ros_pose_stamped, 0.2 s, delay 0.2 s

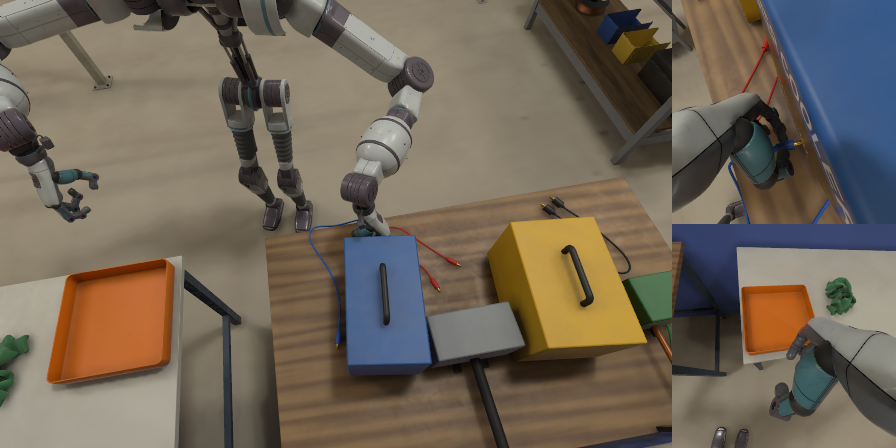R 589 -265 286, -32 34 -88, 89 -22 -41, 30, tips 24 23 134, 24 93 136, 9 54 93. L 556 512 48, 33 -40 -85, 18 -86 47, 1, tips 25 -42 133, 31 -71 136, 9 -56 78. Base. Camera 1042 559 1148, -46 -12 -88, -14 99 -6
right_pose: {position: {x: 0.5894, y: -0.2649, z: 0.2857}, orientation: {x: -0.779, y: -0.578, z: 0.029, w: 0.240}}
right_gripper: {position: 0.0303}
right_thumb: {thumb_x: 0.0241, thumb_y: 0.0229, thumb_z: 0.1337}
right_index: {index_x: 0.0242, index_y: 0.0928, index_z: 0.1362}
right_middle: {middle_x: 0.0086, middle_y: 0.0543, middle_z: 0.0926}
left_pose: {position: {x: 0.5558, y: 0.5117, z: 0.0479}, orientation: {x: 0.954, y: 0.127, z: 0.142, w: 0.230}}
left_gripper: {position: 0.0014}
left_thumb: {thumb_x: 0.0249, thumb_y: -0.0419, thumb_z: 0.1333}
left_index: {index_x: 0.0312, index_y: -0.0711, index_z: 0.1360}
left_middle: {middle_x: 0.0087, middle_y: -0.0564, middle_z: 0.0779}
base: {forward: 0.0000, left: 0.0000, turn_left: 0.000}

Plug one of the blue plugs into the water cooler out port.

right_pose: {position: {x: 0.5897, y: -0.2650, z: 0.2847}, orientation: {x: -0.779, y: -0.578, z: 0.030, w: 0.241}}
left_pose: {position: {x: 0.5568, y: 0.5115, z: 0.0485}, orientation: {x: 0.954, y: 0.128, z: 0.141, w: 0.230}}
left_gripper: {position: 0.0000}
left_thumb: {thumb_x: 0.0273, thumb_y: -0.0587, thumb_z: 0.1243}
left_index: {index_x: 0.0312, index_y: -0.0531, index_z: 0.1250}
left_middle: {middle_x: 0.0087, middle_y: -0.0564, middle_z: 0.0780}
